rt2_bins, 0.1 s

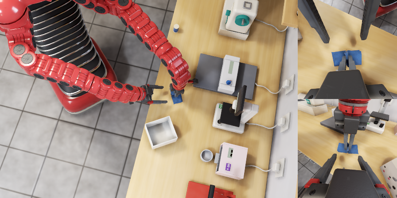R 654 286 46, 25 77 -59, 95 -31 0, 70. L 677 356 14, 0 0 -100, -95 31 0, 7. Camera 1081 -95 1657, -26 18 -95, 52 86 2

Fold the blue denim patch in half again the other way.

0 128 128 128 128 128 128 32 128 128 128 128 128 128 232
